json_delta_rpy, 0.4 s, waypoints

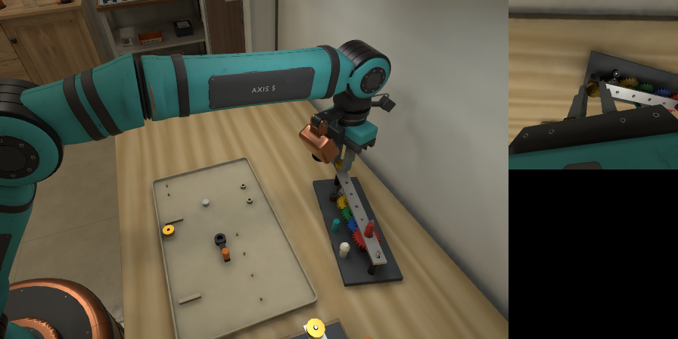R 945 140 883, 0 0 -100, 39 -92 0, 22. Camera 674 -363 1381, 10 72 -69, 98 -18 -4

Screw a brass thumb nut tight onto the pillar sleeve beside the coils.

{"arm": {"position": {"x": 0.2, "y": 1.1, "z": 0.3}, "rotation": {"roll": 0.0, "pitch": 0.1, "yaw": 0.3}, "grip": 0.30}}
